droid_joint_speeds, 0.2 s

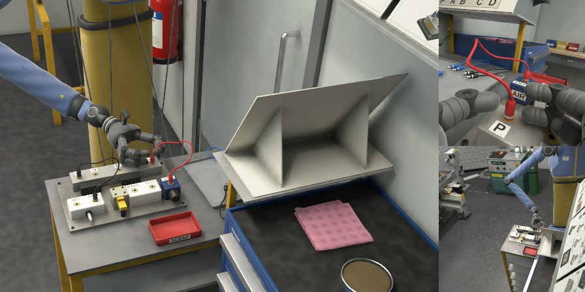R joints 16 60 -73 107 51 -12 133, 718 -348 77, 98 19 -9, 20 -98 8, 26, tips 0 -25 158, 15 23 160, -15 24 160. Torso joints 909. Base. Camera 1937 -1088 1116, -63 52 -57, 60 80 6

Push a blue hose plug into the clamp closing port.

[-0.02, 0.02, 0.00, 0.02, 0.02, 0.00, -0.01, 0.83, 0.000, 0.000, 0.000, 0.000, 0.000, 0.000, 0.000, 0.000, 0.000, 0.001, 0.000, 0.000, 0.00]
